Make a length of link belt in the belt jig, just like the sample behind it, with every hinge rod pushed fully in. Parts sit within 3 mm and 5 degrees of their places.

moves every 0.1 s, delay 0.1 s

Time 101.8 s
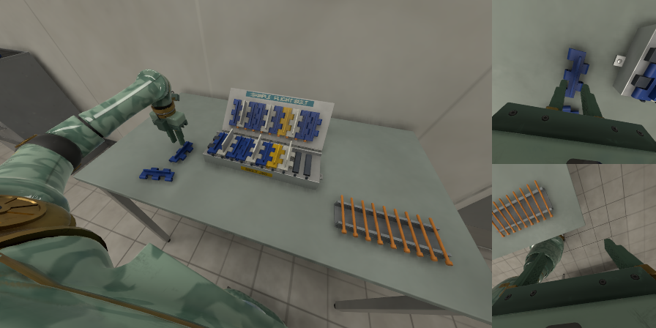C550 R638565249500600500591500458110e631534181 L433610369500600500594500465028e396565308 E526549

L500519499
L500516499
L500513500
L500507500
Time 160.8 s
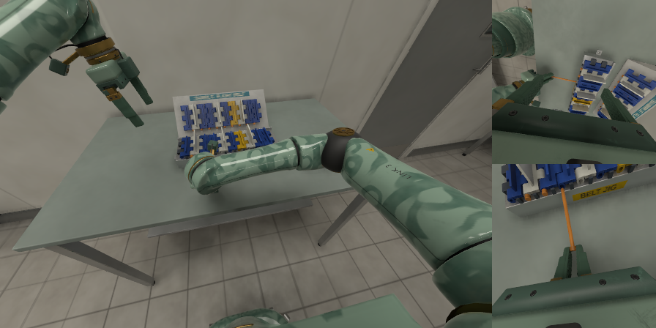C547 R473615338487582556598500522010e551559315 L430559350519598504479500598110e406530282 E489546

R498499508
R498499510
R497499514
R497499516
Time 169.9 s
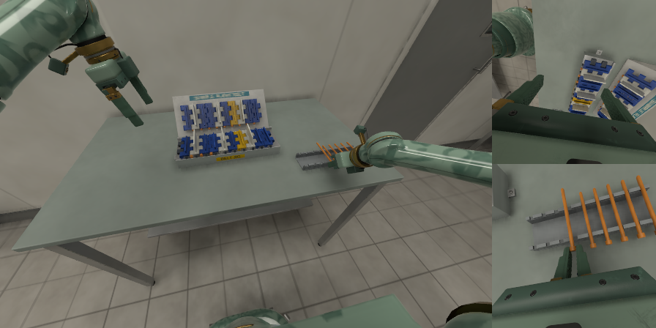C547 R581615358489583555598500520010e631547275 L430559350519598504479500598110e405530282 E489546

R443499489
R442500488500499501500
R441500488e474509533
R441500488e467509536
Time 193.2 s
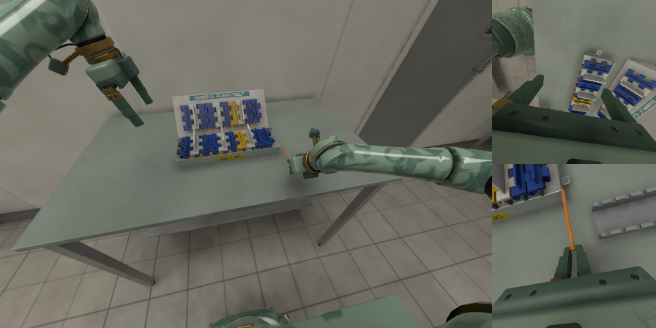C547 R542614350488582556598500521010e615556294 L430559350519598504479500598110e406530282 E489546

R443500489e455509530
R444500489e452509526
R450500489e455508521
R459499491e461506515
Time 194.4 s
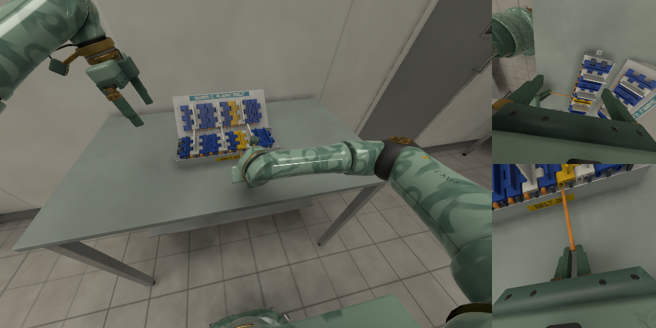C547 R501614342488582556598500521010e580563312 L430559350519598504479500598110e406530282 E489546

R499500506501500500500
R499499506
R498499507
R498499509
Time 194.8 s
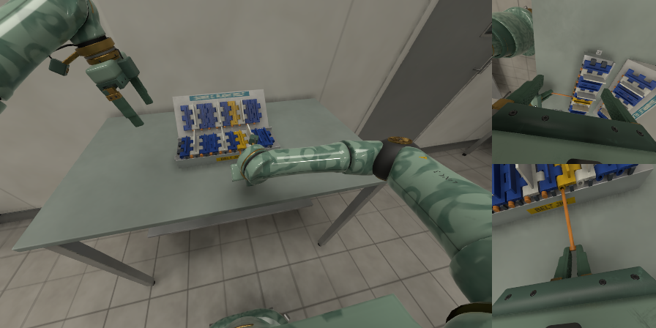C547 R501614345488582556598500521010e579563312 L430559350519598504479500598110e406530282 E489546

R498499511
R498499514
R497499515
R497499515
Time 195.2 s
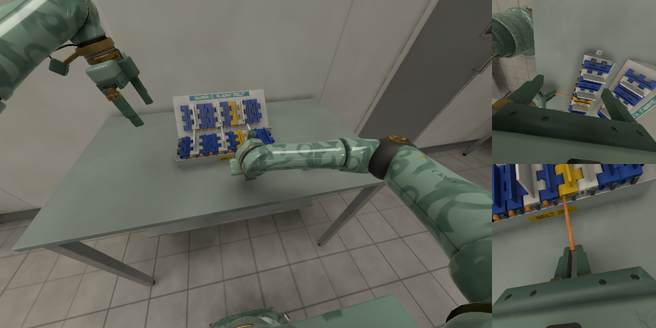C547 R500614351488582556598500521010e578563313 L430559350519598504479500598110e406530282 E489546

R497499514
R498499508
hold
hold
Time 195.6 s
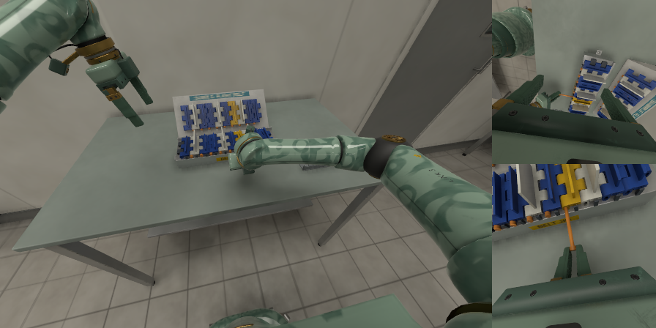C547 R498614355488582556598500521010e576563313 L430559350519598504479500598110e406530282 E489546

hold
hold
R499500506
R498500513
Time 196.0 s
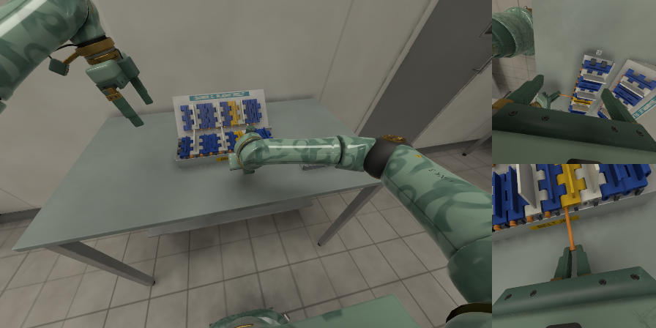C547 R498614356488582556598500521010e576563313 L430559350519598504479500598110e406530282 E489546

R497500516
R496499517
R496499518
R496499519
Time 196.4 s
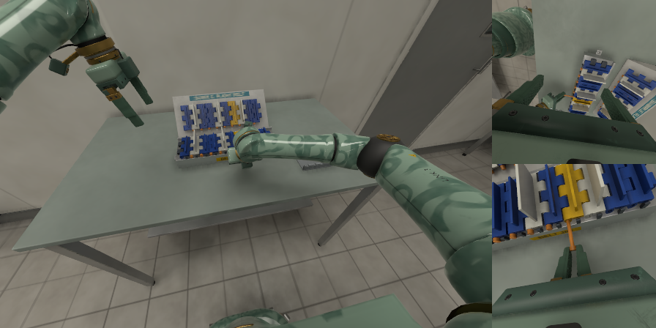C547 R497615363488582556598500521010e573563314 L430559350519598504479500598110e406530282 E489546

R496499518
R497499517
R499499510
hold
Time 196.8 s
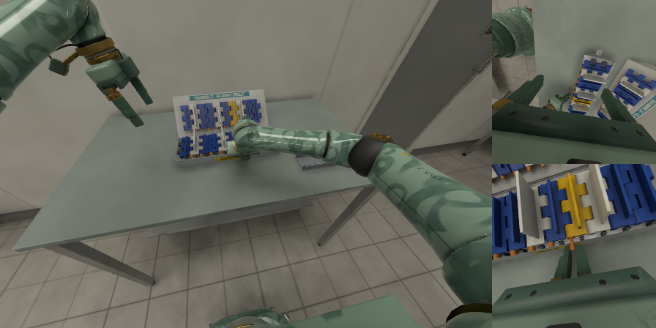C547 R495615371488582556598500521010e569562314 L430559350519598504479500598110e406530282 E489546

hold
R500499499
R500499499500500500510
R500499500500500500509
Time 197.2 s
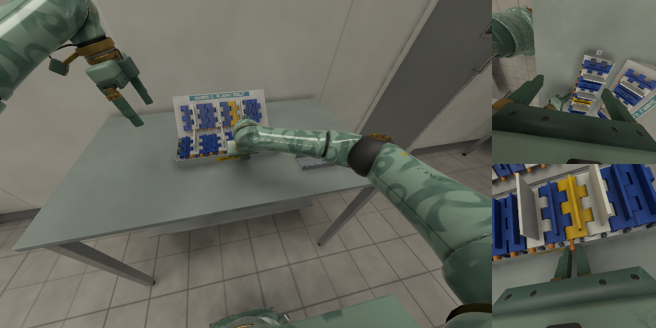C547 R495615371488582556598500521010e569562314 L430559350519598504479500598110e406530282 E489546

R500499500
hold
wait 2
R502499491e506497500
R504498485e509496500
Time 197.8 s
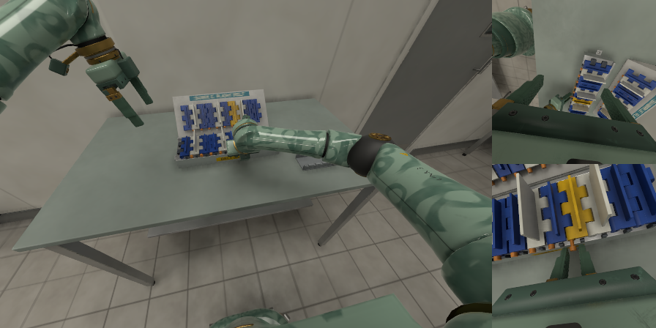C547 R495615371488582556598500521019e569562314 L430559350519598504479500598110e406530282 E489546

R509498490
R512499499
R507500506
R501499510
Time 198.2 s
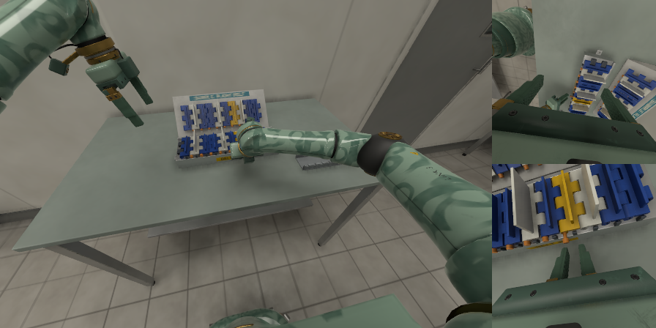C547 R499614368488582556598500521019e573561314 L430559350519598504479500598110e406530282 E489546

R498499511
R498499510
hold
R500499501
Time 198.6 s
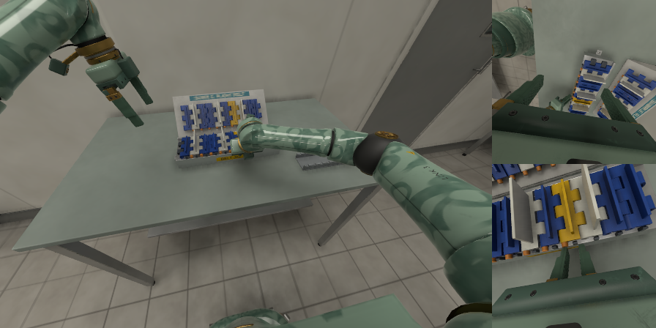C547 R498614372488582556598500521019e572561314 L430559350519598504479500598110e406530282 E489546

hold
hold
R503497489
R508494479
R524493477
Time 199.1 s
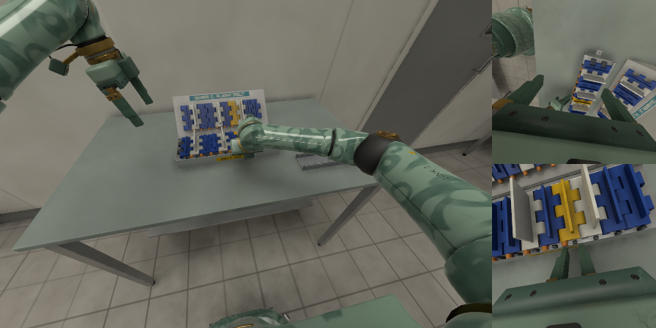C547 R499614371488582556598500521019e573561314 L430559350519598504479500598110e406530281 E489546

R541494480
R553496488
R559498495e551491480
R561499499e550489476
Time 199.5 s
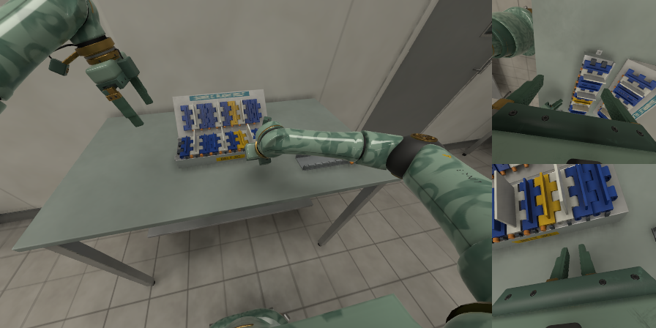C547 R514611363488582556598500521019e590560310 L430559350520598504479500598110e406530282 E489546

R561498499
R561498499
R562498499
R561498499
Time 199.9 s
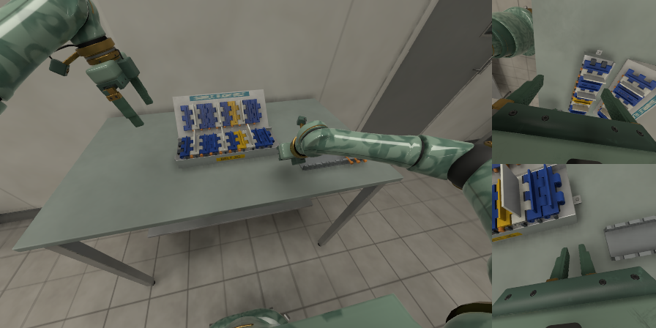C547 R541611363487582556598500521019e611556298 L430559351520598504479500598110e406530282 E489546

R561498499
R561498499500500499500
R560497500
R561498500
